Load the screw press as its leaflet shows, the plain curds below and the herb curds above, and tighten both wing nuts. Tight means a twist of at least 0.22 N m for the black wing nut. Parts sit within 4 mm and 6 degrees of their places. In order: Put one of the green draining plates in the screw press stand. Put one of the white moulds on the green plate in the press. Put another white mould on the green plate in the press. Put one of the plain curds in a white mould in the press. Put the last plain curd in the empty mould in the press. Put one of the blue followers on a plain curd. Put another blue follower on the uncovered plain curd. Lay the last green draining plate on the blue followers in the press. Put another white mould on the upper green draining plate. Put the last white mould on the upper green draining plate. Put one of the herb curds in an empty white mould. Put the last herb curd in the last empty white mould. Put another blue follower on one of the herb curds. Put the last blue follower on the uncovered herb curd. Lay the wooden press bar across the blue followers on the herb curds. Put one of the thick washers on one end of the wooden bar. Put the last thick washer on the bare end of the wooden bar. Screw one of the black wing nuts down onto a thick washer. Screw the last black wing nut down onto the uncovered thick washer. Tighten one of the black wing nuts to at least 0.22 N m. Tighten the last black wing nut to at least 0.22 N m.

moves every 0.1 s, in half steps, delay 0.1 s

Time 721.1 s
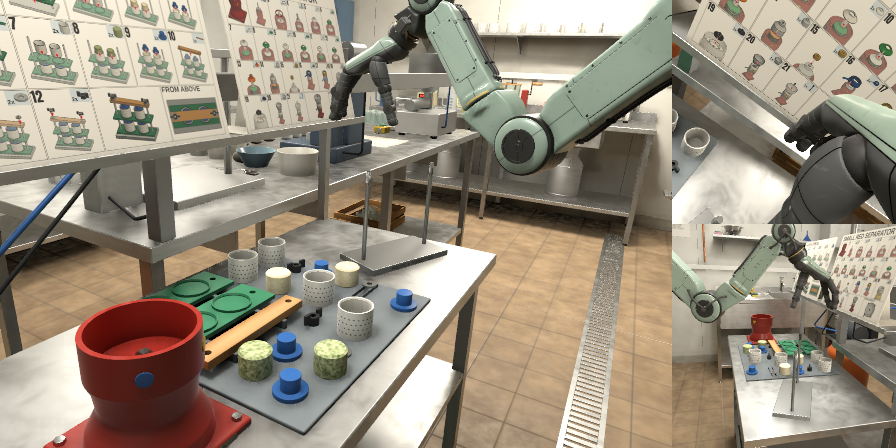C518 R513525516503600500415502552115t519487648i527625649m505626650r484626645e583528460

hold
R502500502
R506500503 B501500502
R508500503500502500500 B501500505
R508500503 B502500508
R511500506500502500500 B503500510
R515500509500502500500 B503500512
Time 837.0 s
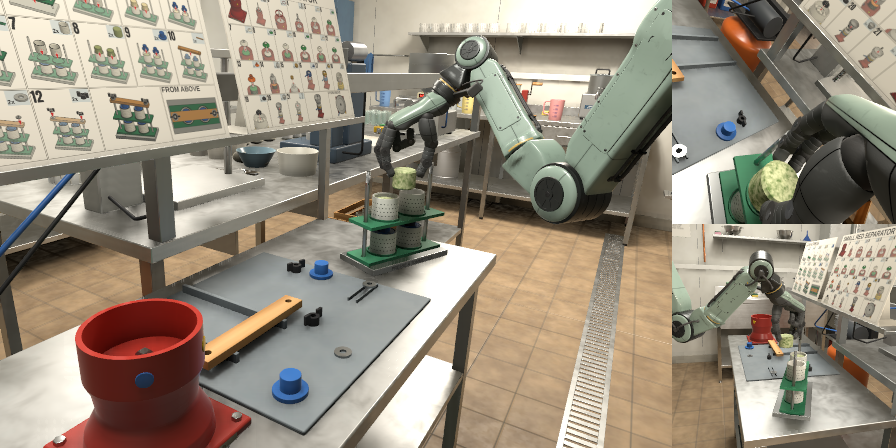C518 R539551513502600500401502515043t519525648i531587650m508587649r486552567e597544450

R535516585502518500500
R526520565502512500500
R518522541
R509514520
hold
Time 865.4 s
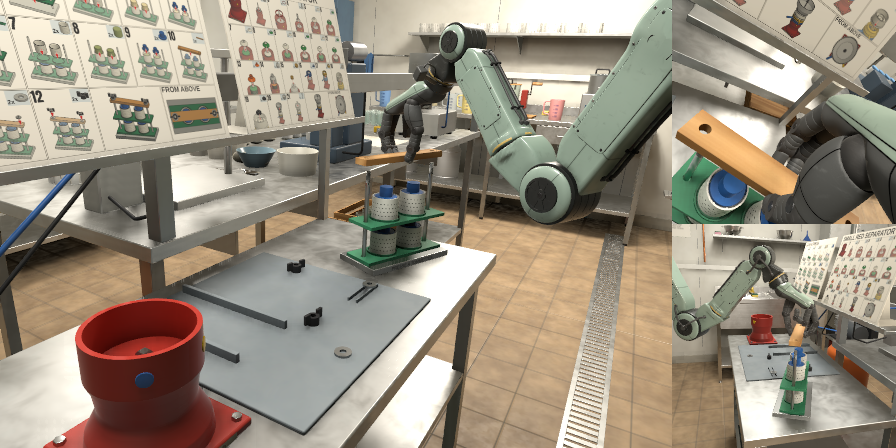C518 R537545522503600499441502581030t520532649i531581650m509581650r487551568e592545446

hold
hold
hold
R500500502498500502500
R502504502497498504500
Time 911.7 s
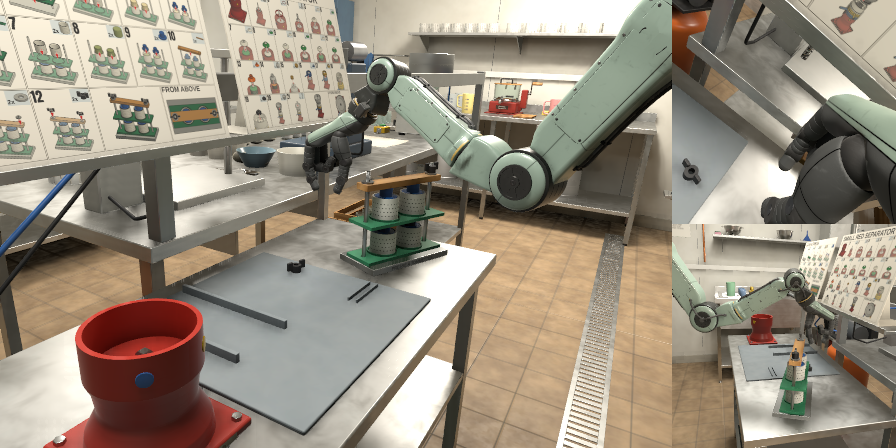C518 R492566509503600500412503547020t519529649i520583650m508553589r487548580e578542442

R458584448500506500500
R463586453500506502500
R468584458502506502500
R479572470
R487552482
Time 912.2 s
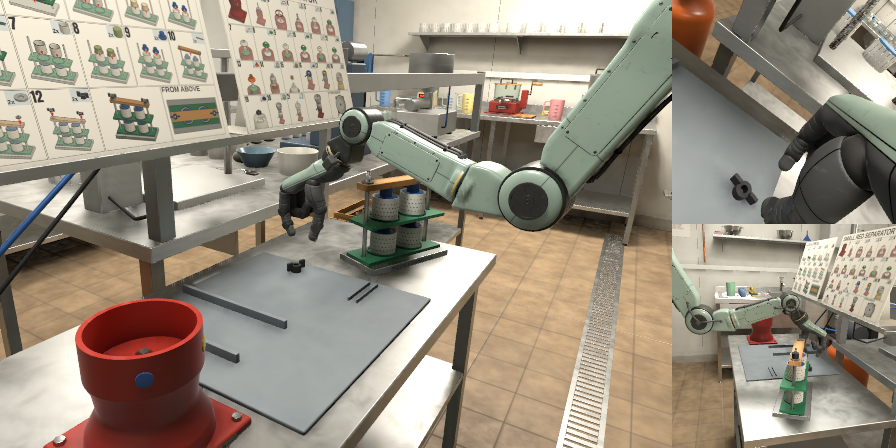C518 R480590496503600500415503552020t519529649i520583650m508553589r487548580e578545434

R495528491
hold
hold
hold
R502510502
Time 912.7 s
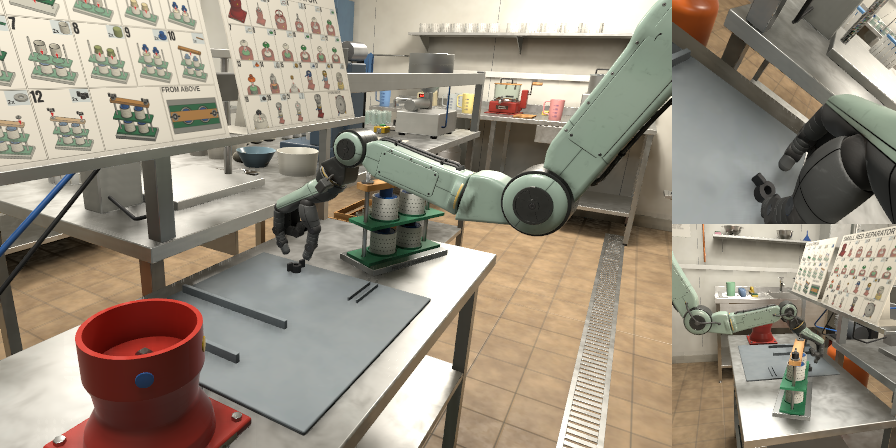C518 R480593494503600501415502552020t519529649i520583650m508553589r487548580e579545433

R502520502t500502500i500497500
R502524502t500503500r500500499
R502522500t501507499i501493499m500499498r500500497
R500522500t500502500i500497500m499500500r500500499
R500518500t500504500i501495500r500500501
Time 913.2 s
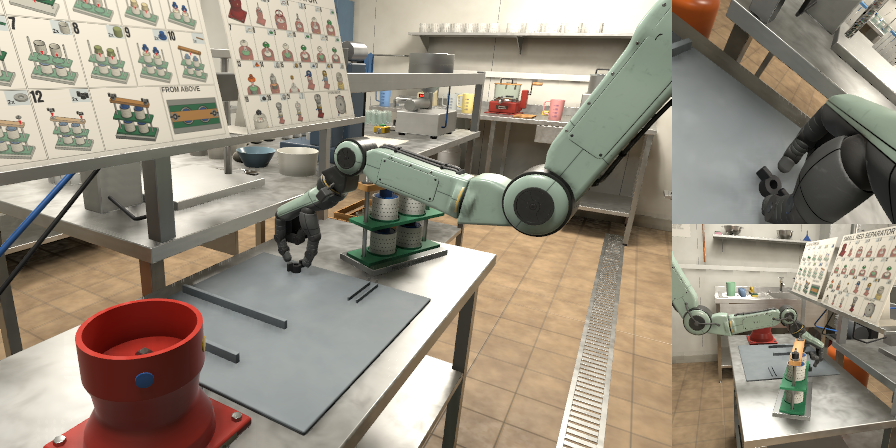C518 R480599495503600501415502552012t520533648i521578650m508552588r487548578e579545433

R500510498t500506500i501494500
R500504500t500509500m500500501
R500500500t499500500i500498500
Rt500503499i500496499r500500499
Rt501507497i501491497m500500496r500500496
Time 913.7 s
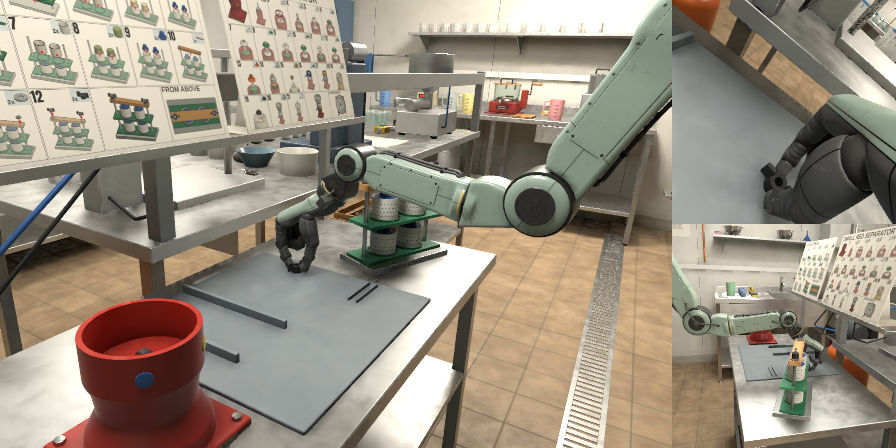C518 R480601495503600501415502552008t519536649i521575650m508553589r487548580e579546433

Rt502512496i502488496
Rm500500496r500500496
Rt501512497i502489497m500500496r500500497
R500496500r500500497
R502476502500504500500m500500496r500500497
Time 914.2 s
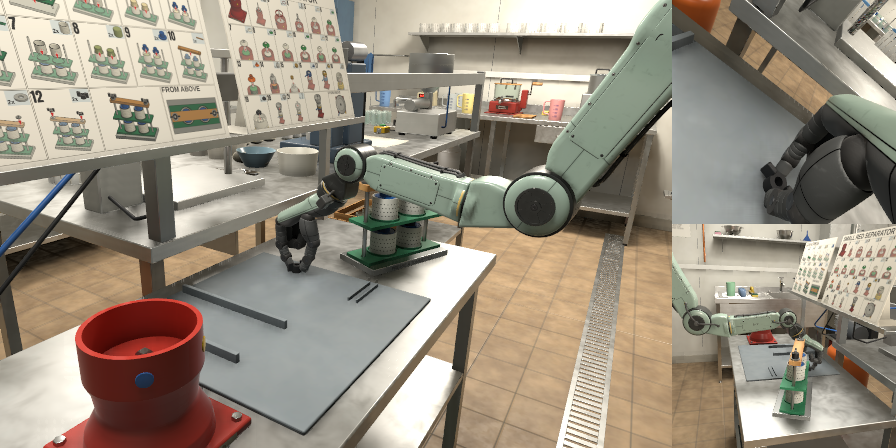C518 R480601495503600501415502552006t520538648i522573650m508553583r487549574e579546433

R506454503500508500500m500500496r500501497
R515432505498516500500
R525420508498528500500i501488496m500500497r500501497
R531414511500534500500m500500497r500501497
R535414512500534498500
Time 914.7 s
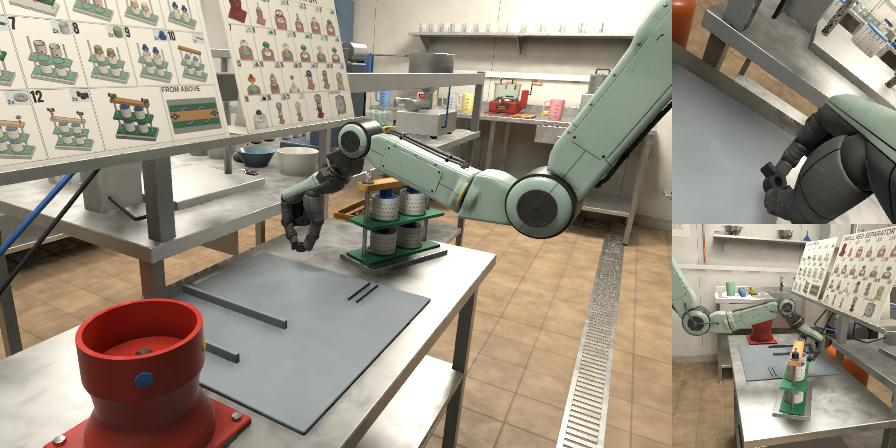C518 R484584496502600500424501566006t520538648i521573650m508553578r487550570e580546432

R537414512500534498500m500501498r500501498
R536414514498534498500
R534414514498534498500
R532414513500534498500
R536416514501534496500
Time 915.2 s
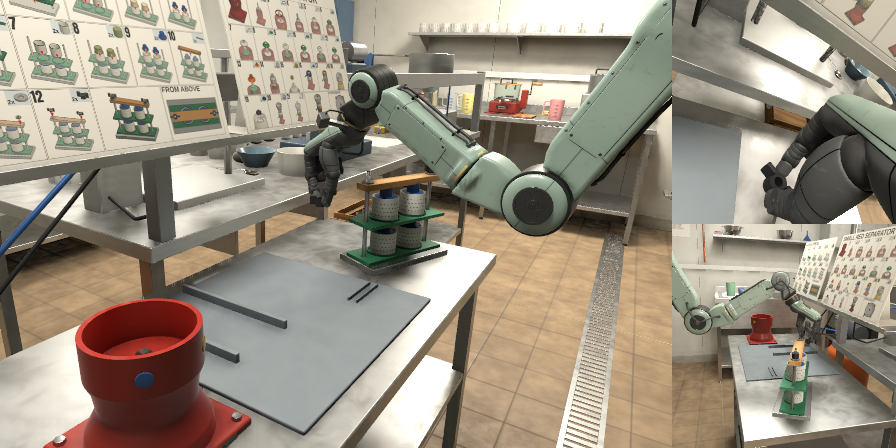C518 R495558500501600499453501588006t520538648i521573650m508554576r487551567e576544434

R540418517499534496500
R549428520498534498500
R561440524498534498500
R565464525498530498500
R563490523500526498500
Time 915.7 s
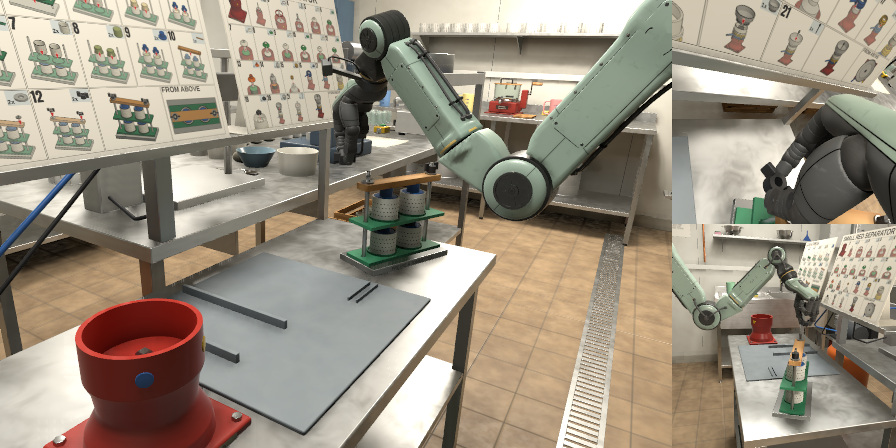C518 R509541505501600498480502598006t520538648i521573650m508554576r487551567e572540439

R548514516500516498500
R529526511
R512520504t501510498i502491498r500501500
Rt500506499i501494499
R500500500500500498500t500504499i501496499m500500501r500500501
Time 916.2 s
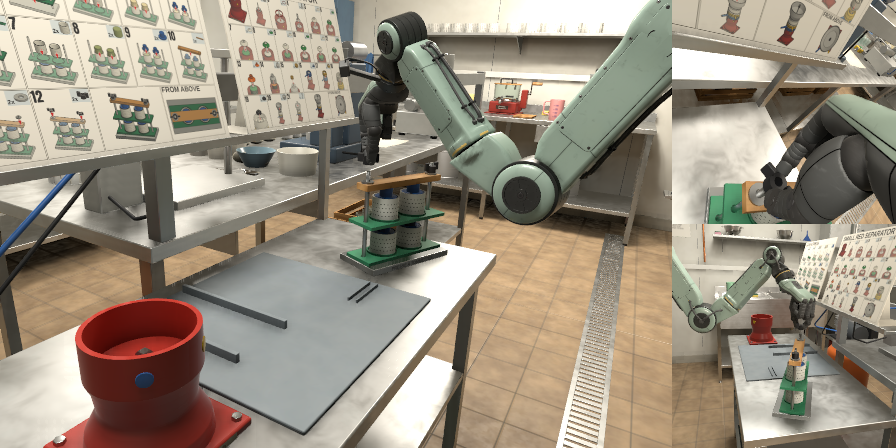C518 R518544508501600498489502599007t520538648i521573650m508554576r487551567e576543438

Ri500495498r500499502
Rm500499502
R500500502
Re505494497
R500502500e509490493
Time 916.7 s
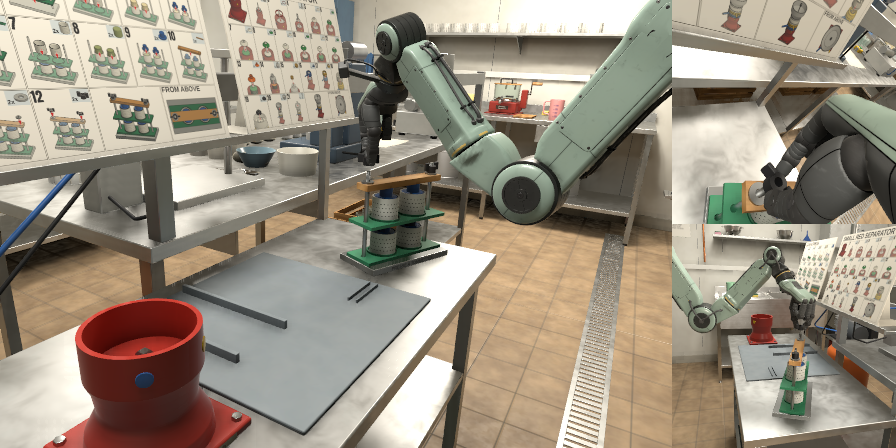C518 R518544508502600498489502599007t520537648i521573650m508553578r487551569e576542438

Re511488492
R500502498e512486490
Re514480490
Re516478488
Re516474486
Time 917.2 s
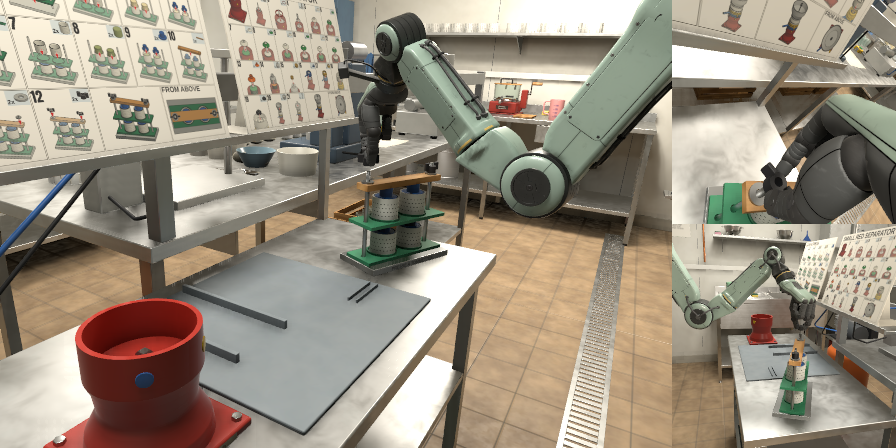C518 R518544508502600498490502599007t520537648i521573650m508553578r487551569e580537435

Re518472487
Re518470487
Re518470487
Re516470486
Re516470488
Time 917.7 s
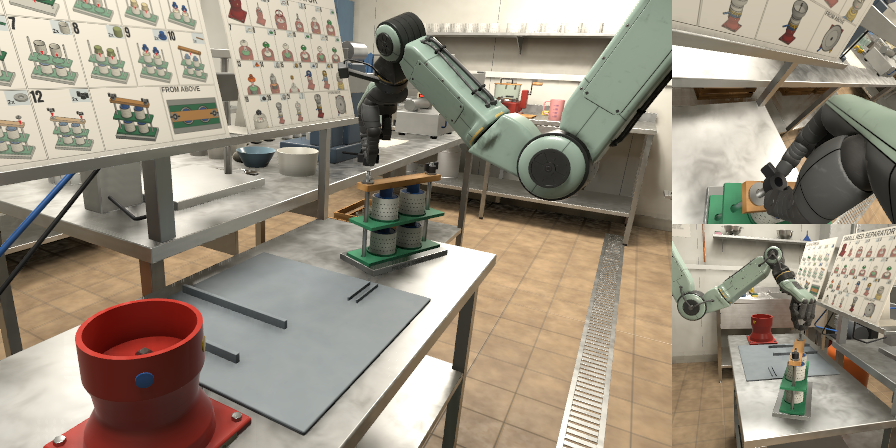C518 R518545508502600498489502599007t520537648i521573650m508553578r487551569e584528432

Re516470488
Re514468488
Re514466490
Re514468490
Re511474492
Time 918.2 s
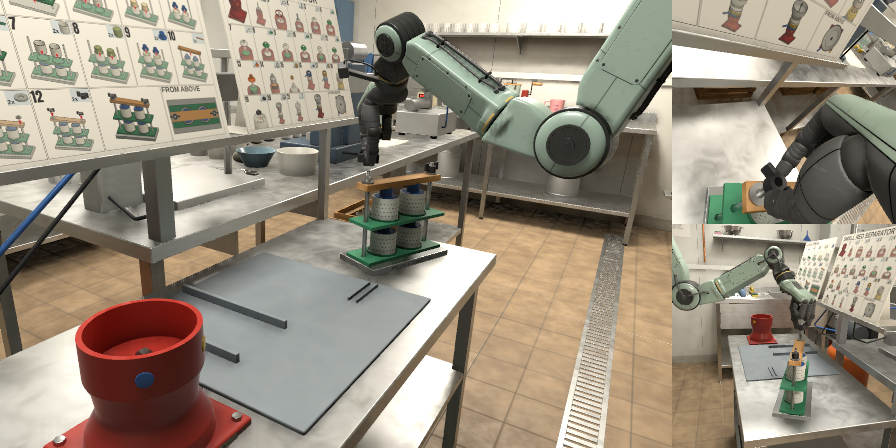C518 R518545508502600498489502599007t520537648i521573650m508553578r487551569e588519429

R500498500e507480493
Re507484495
hold
Re504492499
hold
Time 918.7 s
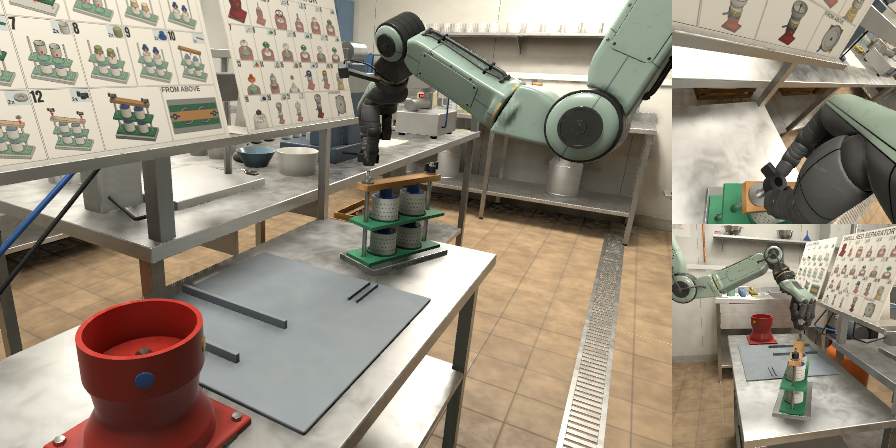C518 R518544508502600498489502599007t520537648i521573650m508553578r487551569e589515428

R500498500
hold
hold
R500472502
R501448504
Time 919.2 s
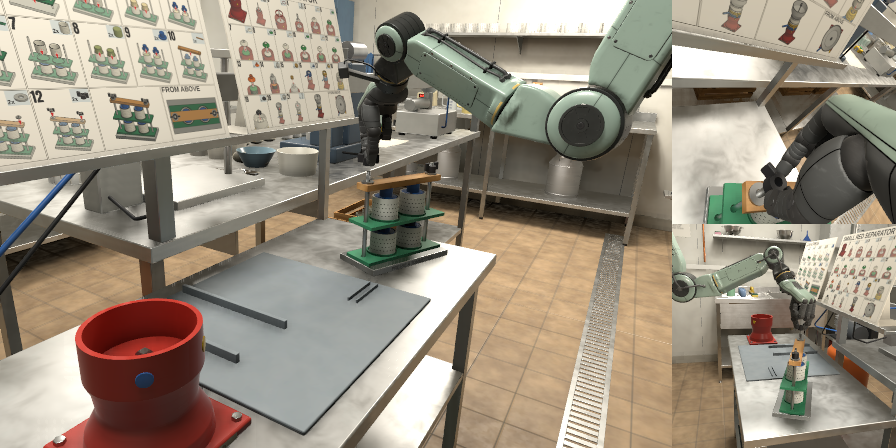C518 R518540509502600498489502599007t520537648i521573650m508553578r487551569e588515429

R507448517t500507499i501494499
R514460529t500505499i500495499
R517486533
R514516529i501495499
R503536507r500500501
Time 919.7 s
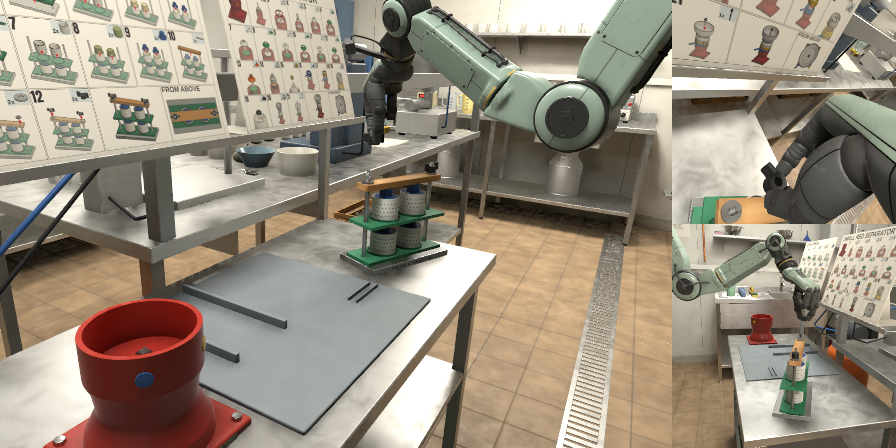C518 R521536515502600498489503599007t520537649i521574650m508553578r487551569e587513433

R493544483t501505498i501494498
R485538467t501506498i501493498
R483528465t501507498i501493498m500501499r500500499
R489514478t500506499i500495499m500501500
hold
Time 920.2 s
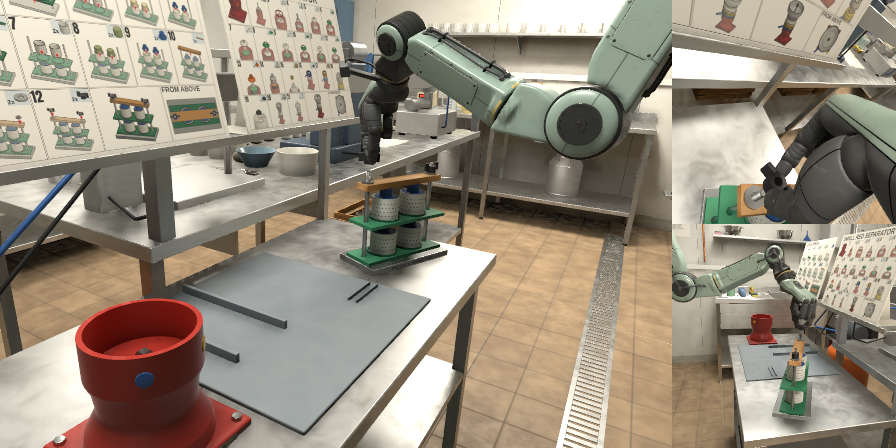C518 R518544509502600498490502599007t520537648i521574650m508554577r487551569e589515428

R502500500i501494499m500500501r500500501
hold
hold
R501502496502498502500
R503504496503498505500
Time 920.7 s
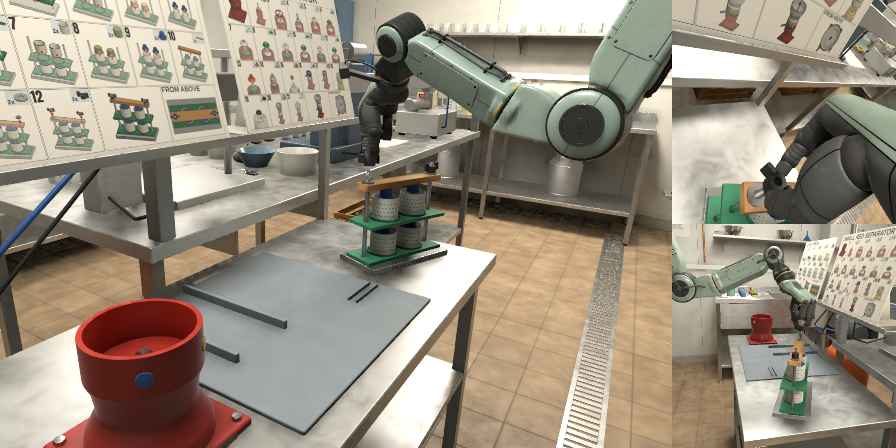C518 R518545509501600499489502599007t520537648i521574651m508554578r487551570e590515428

R505506497504500503500
R502508498
R500510500
R500512500
R500512500
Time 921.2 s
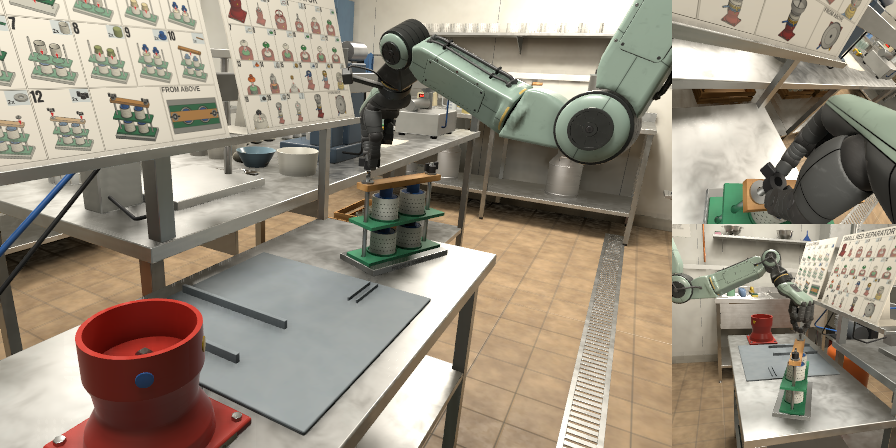C518 R518548508500600500489500599007t520537648i521574650m508554578r487551570e591516426

R500510500
R500510500t501506499i501493498
R500510500
R500510500t501505499i501494498
R500510500
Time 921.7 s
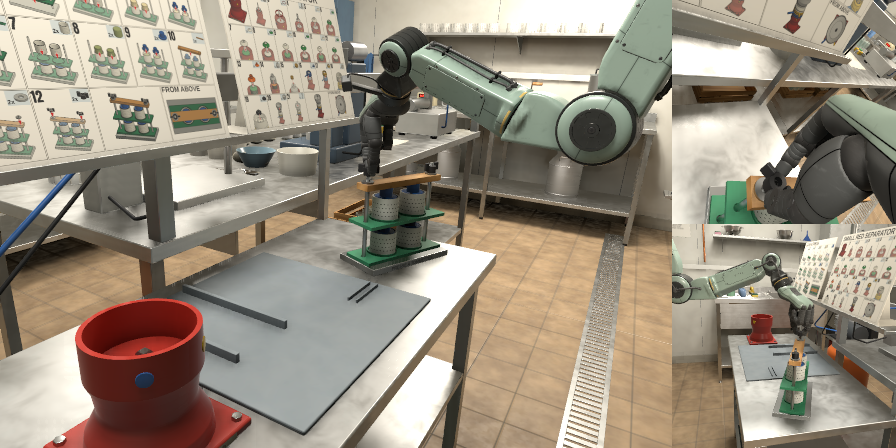C518 R518550508500600500489500599007t520537649i521574650m508554578r487551570e592516426

R502510500
R502508500
R500504500
Rt500506498i500493498
Rt500505499i500494499
hold
Rt501504499i501495499
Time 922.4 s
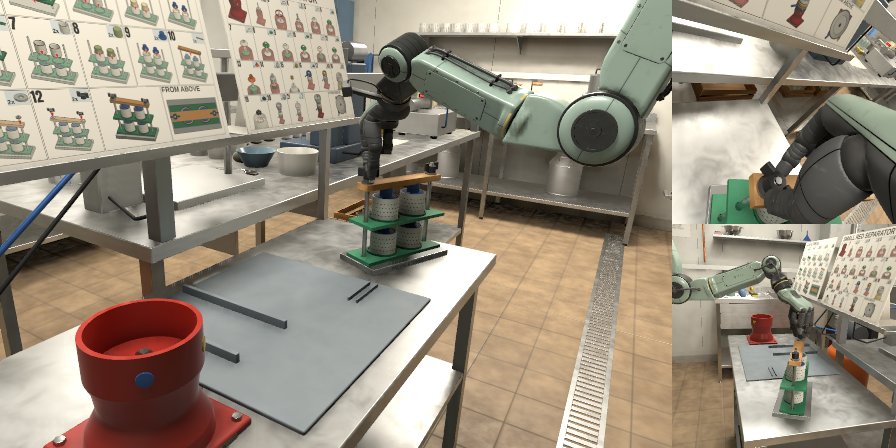C518 R519552509500600500489500599007t520537649i521574650m508554578r487551570e592516425

Rt500501499i500498499
R500502498500498500500t500500499i500500499
Rt500499500i500501500
hold
R501496496498502500500t500498500i500501500
R501494492496502497500t500497500i499503499
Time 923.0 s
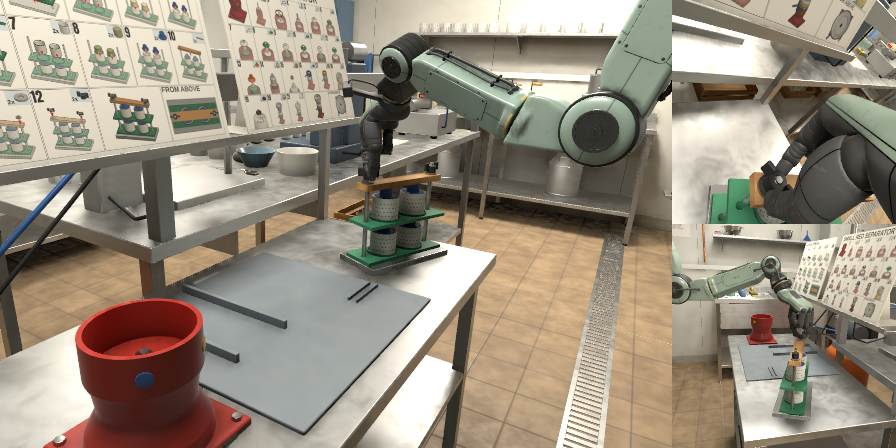C518 R519552508500600499489501599011t520536648i521577651m508554578r487551570e593516425

R506494489496500497500t500493500i499507499m500500502r500499503
R516496486t500491500i499510499m500501504r500498506
R526496478t500489500i499513499m500499508r500499506
R530498468500496500500i499509500m500500505r500499506
R520500463i500503500m500499506
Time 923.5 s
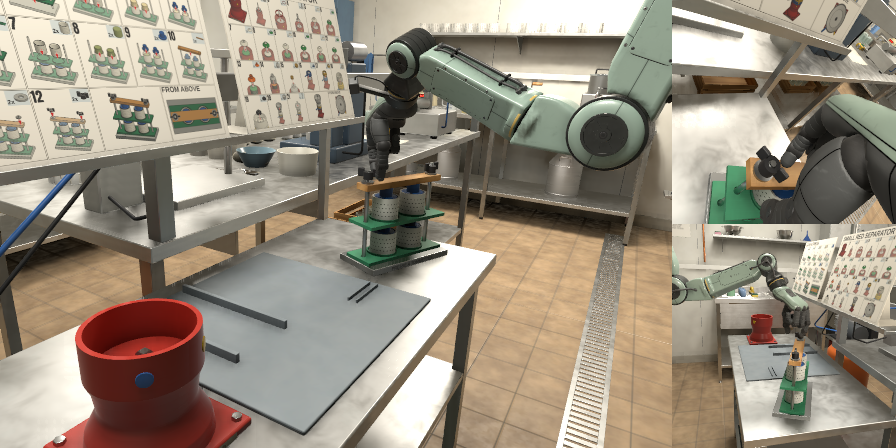C518 R524551503501600498487502599029t520524648i519592649m508553585r487549577e597518422

R506502461500496500500i500499501m500499504
R488502464500496500500r500500501
R475502469498496498500i501496500
R464500482498494498500i501495500
R460500497500494500500i501495500
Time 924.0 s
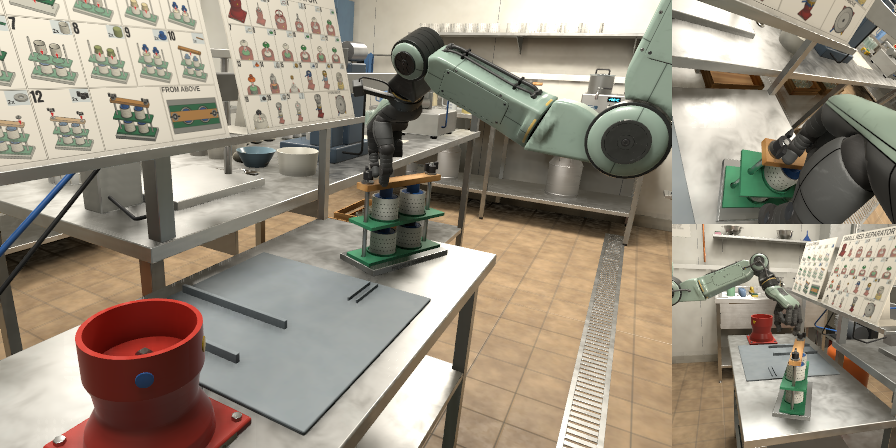C518 R520551494502600498484502599031t520522648i519592650m508552589r487548579e598518419

R461500514500494502500i501496500
R469500527
R486500538500496500500
R501502543500494500500i500503500
R518502537i500504500
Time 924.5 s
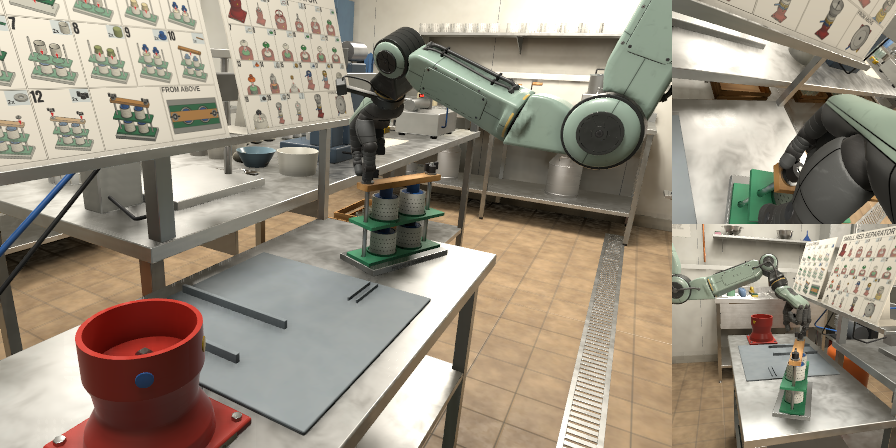C518 R514551502502600498479502598028t520522648i520586650m508552589r487549579e592516424

R532500530500496500500i500505500
R540500515500494500500
R542500501500496500500i499504500
R539500482500496500500
R531500471500496500500i498501500
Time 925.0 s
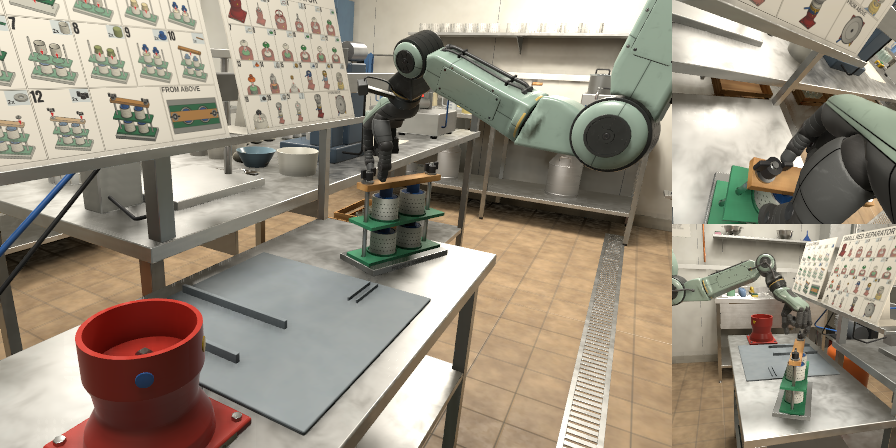C518 R525551503502600498474502597032t520522648i520594650m508552589r487549579e598518422

R516502462500496500500i499498500
R499502457500496500500i499497500
R483500465500496500500i500496500
R470500475500496500500i501495500
R461500490500496500500i501494500
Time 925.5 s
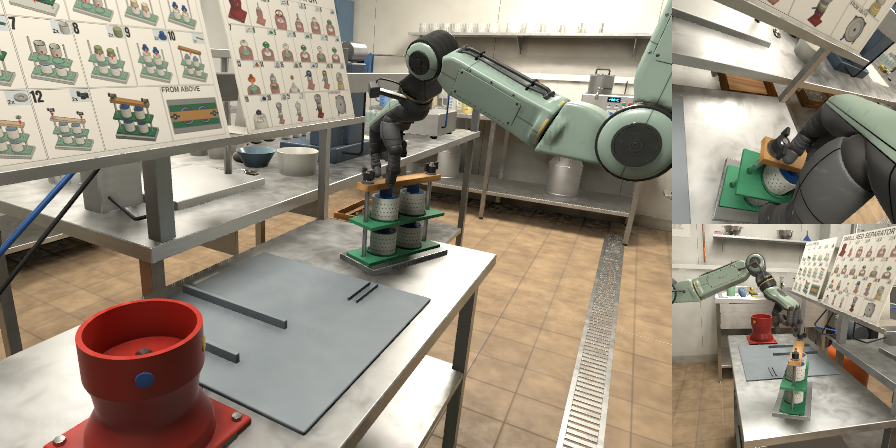C518 R522551495502600499471502596031t520522648i519592650m508552589r487549579e602519418

R459500503498494500500
R465500519498494500500i501497500
R475500530500496500500i501500500
R492502539500496500500i500502500
R507500542500494500500i500504500
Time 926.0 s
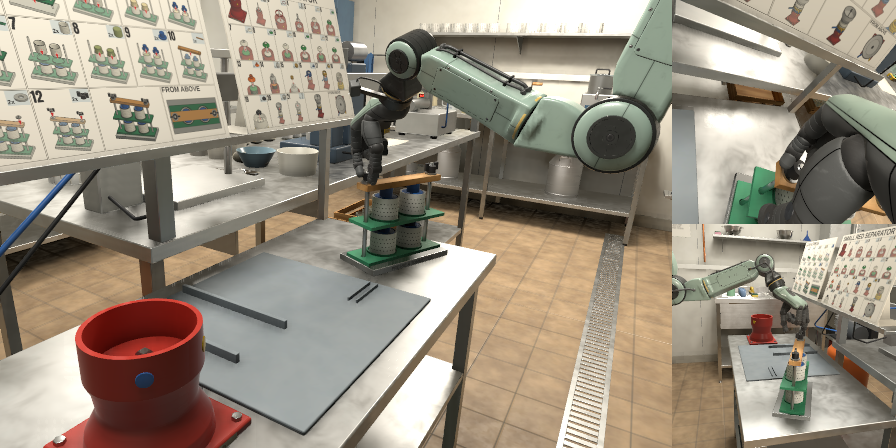C518 R515551500502600498467502594027t520522648i520586650m508552589r487549579e595517423

R522500536i499505500
R534500526500496500500i499505500
R541500509500496500500i499504501
R543500495502496500500i499503501
R538500480502496500500i499501500
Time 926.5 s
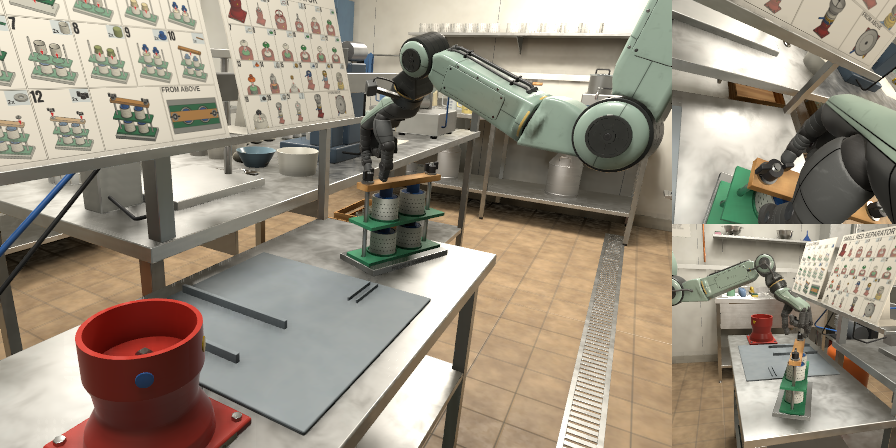C518 R524551505502600499462502593031t520522648i520594651m508552589r487549579e600518422

R526500468500496500500i499499500
R508502461498496500500i499497499
R492502460500496500500i500496500
R477500466500496500500i501495499
R467500476498496500500i501494500
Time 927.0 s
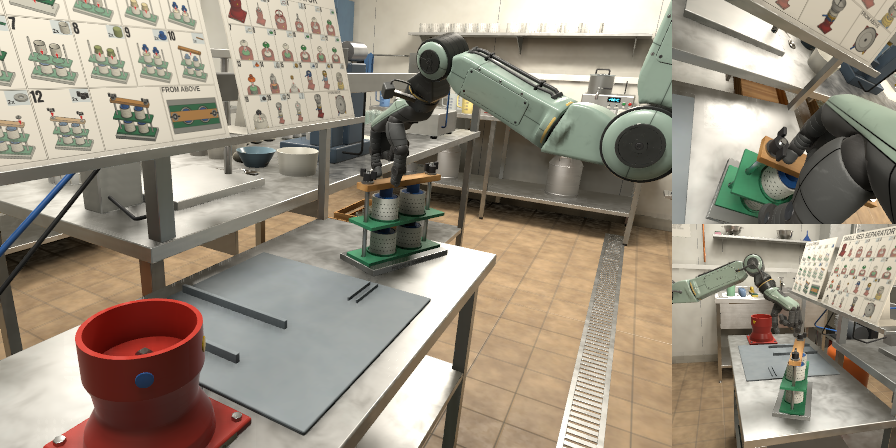C518 R525552496502600499459502591031t520522648i518594650m508552589r487549579e604520417

R467500491498496500500
R473502502500494500500i501497500
R485500506
R495500503i500501500
Ri500502500
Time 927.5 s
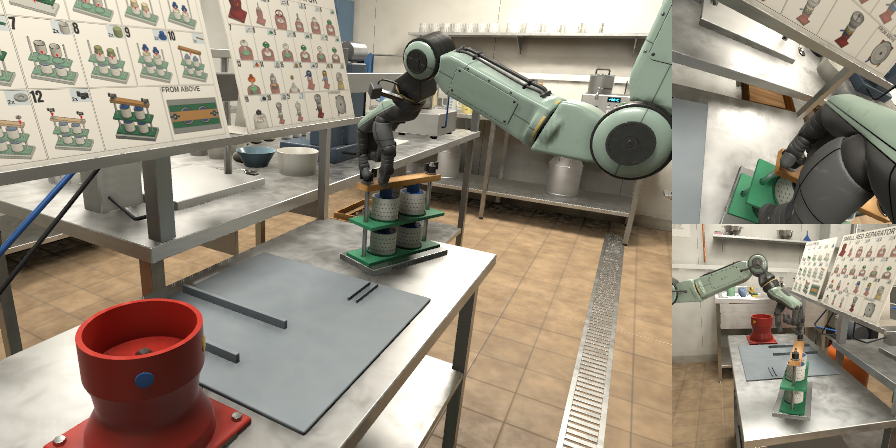C518 R519552495502600499456502590028t520522648i520587650m508552589r487549579e601519419

Ri500503500
R497500504i500503500
R488502514500498500500i500504500
R480502525500496500500i499504501
R482502534500496500500i499505501
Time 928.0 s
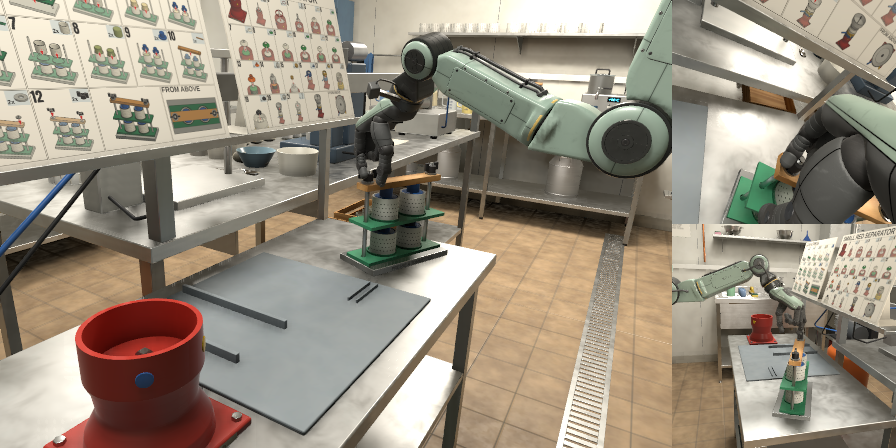C518 R517552498502600499455502589029t520522648i520588650m508552589r487549579e599518421

R494500539500496500500
R512500536500496500500
R527500531500496500500i500503500
R538500516500496500500
R542500503500496500500i499502500
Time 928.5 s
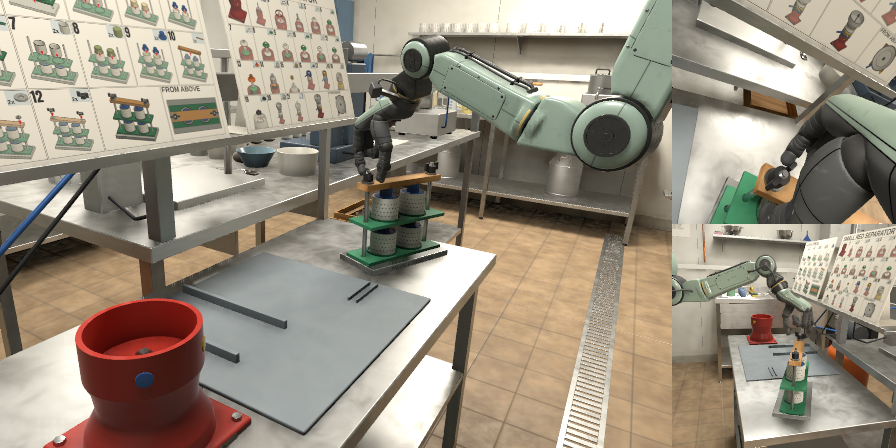C518 R521552506502600499451502587031t520522648i520593650m508552589r487549579e599518424

R540500490500496500500
R532500477500496500500i499498499
R520502467500496500500
R504502462500496500500i500496499
R490500464500496500500i501495500
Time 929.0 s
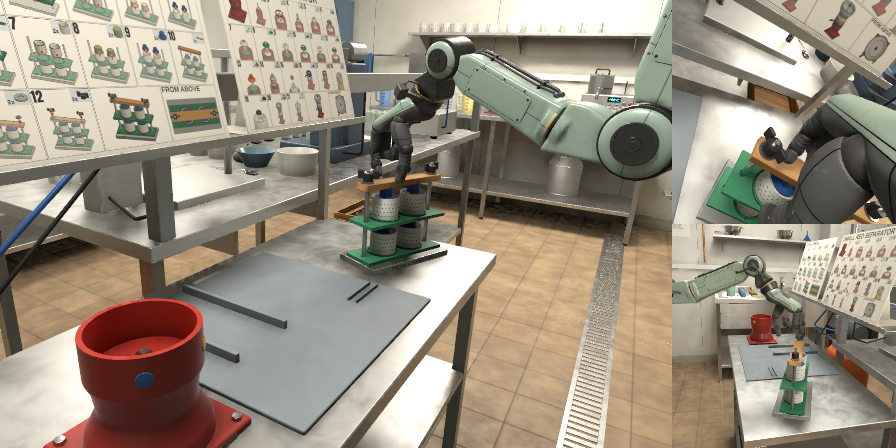C518 R528552500502600499447502585032t520522648i518595650m508552589r487549579e606520418

R477502468500496500500i501494500
R467502480500494500500i501494500
R462500494498494500500
R462500510498494500500
R468502525
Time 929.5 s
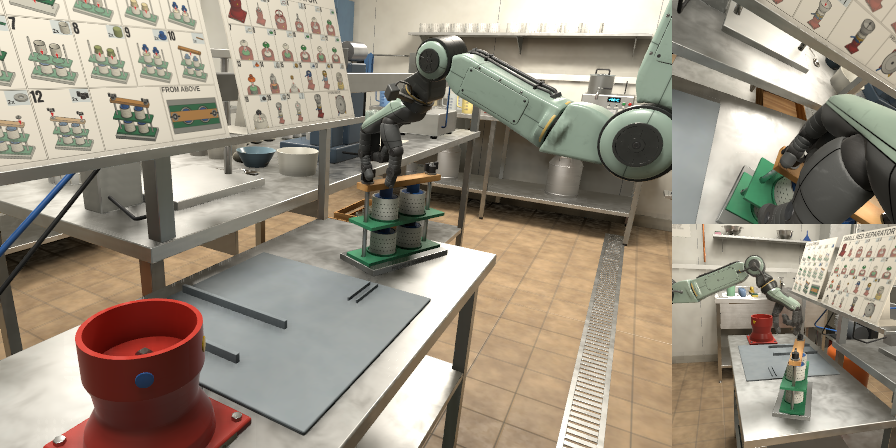C518 R519552497502600499443502582028t520522648i520587649m508552589r487549579e602519419

R480502535500496500500i500502500
R496500540500494500500i500503501
R514500539500494500500i500504501
R525500532i500505501
R535500522500496500500i499504500
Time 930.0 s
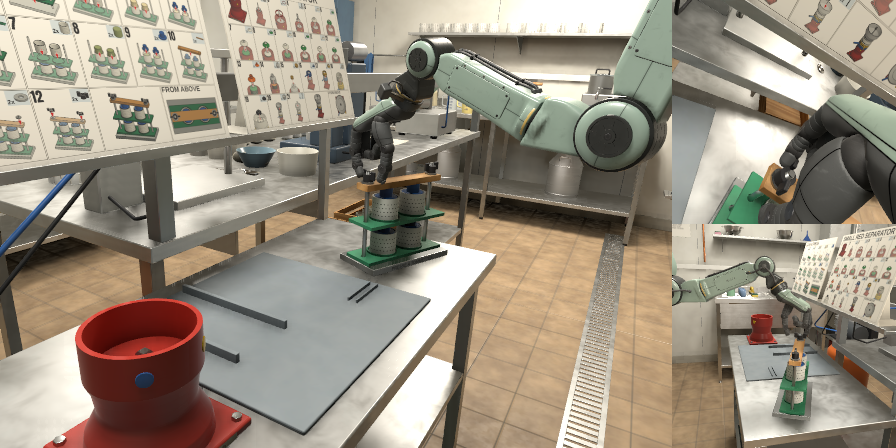C518 R519552506502600499440503580029t520522648i521589650m508552589r487549579e599518425

R541500511502496500500i499503500
R535500496502496500500
R524500488500496500500
R514500490i499497499
Ri499496499
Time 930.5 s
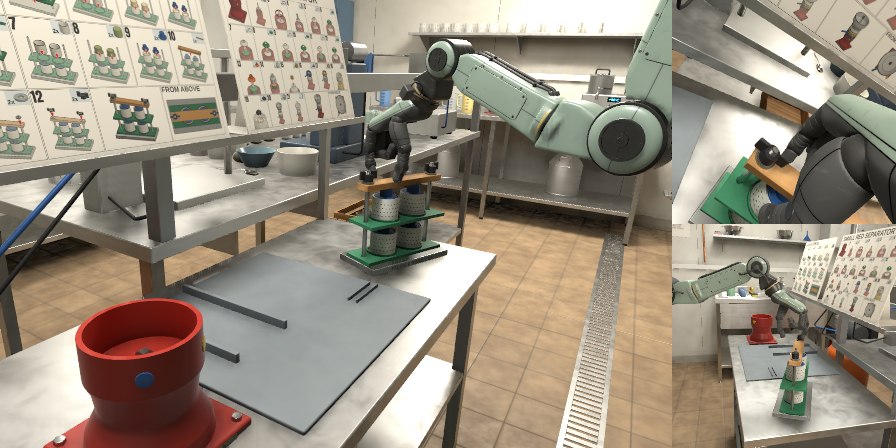C518 R527552506502600499437502577032t520522648i519595650m508552589r487549579e603519422

Ri500495499
Ri500494500
Ri500494500
R498494502i500494500
R493486507
